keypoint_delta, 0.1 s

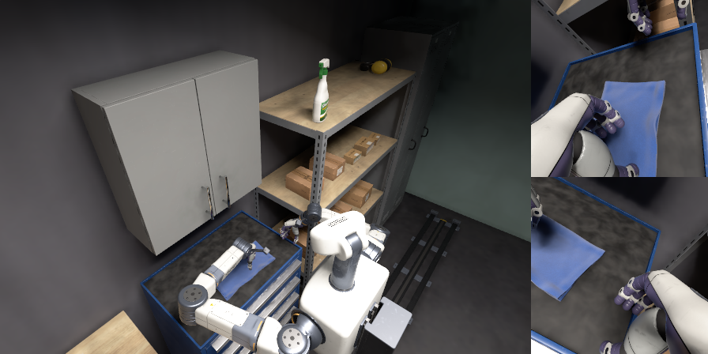R 98 1176 1074, -12 96 -24, -77 7 64, 51, tips 15 14 125, 21 80 126, 4 80 126, -12 80 121, -27 82 109. L -90 1174 930, 1 100 -7, -11 -7 -99, 50, tips 15 -14 124, 21 -80 126, 4 -79 126, -13 -80 122, -28 -82 109. Base. Camera 1252, -1 59 81, 100 2 0

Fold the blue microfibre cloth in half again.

R506502504502499497495499502t500500500i500501499m500501500r500500500l500500500 L527508537479501508518498507t500500500m500500500r500500500 B500500500
